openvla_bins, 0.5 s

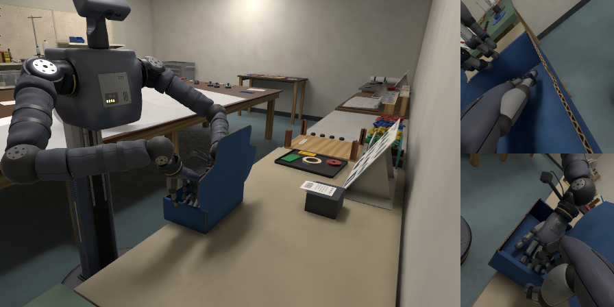R -152 143 925, -3 94 34, 46 -28 84, 37, tips 15 24 124, 21 70 126, 4 83 126, -13 71 121, -28 72 109. L -100 205 1066, -3 94 35, 43 -31 85, 29, tips 56 -104 74, 26 -141 100, 4 -154 101, -17 -145 98, -40 -123 85. Base. Camera 1347, 3 -94 -34

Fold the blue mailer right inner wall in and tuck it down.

130 126 116 128 128 128 82 128 128 128 128 128 128 128 123 128 128 128 128 128 128 128 128 128 128 128 128 128 72 128 128 128 128 128 128 128 129 129 128 128 128 128 128 128 128 128 128
